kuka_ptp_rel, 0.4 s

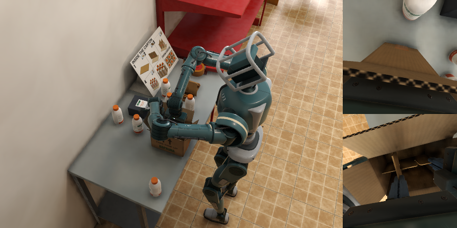R joints 108 -14 -105 84 111 -78 3, 339 135 1056, -1 -9 -100, 100 -1 -1, 2. L joints 105 29 -122 97 -75 66 60, 453 134 984, -7 0 -100, -1 -100 1, 2. Torso joints 483. Base. Camera -48 1089 2432, 25 -58 -78, -92 -39 -1

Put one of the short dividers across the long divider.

R: PTP_REL {A1 -1.11, A2 -0.19, A3 -0.86, A4 0.07, A5 -0.97, A6 0.84, A7 0.28}
R: GRIP(0.0)
L: GRIP(0.0)
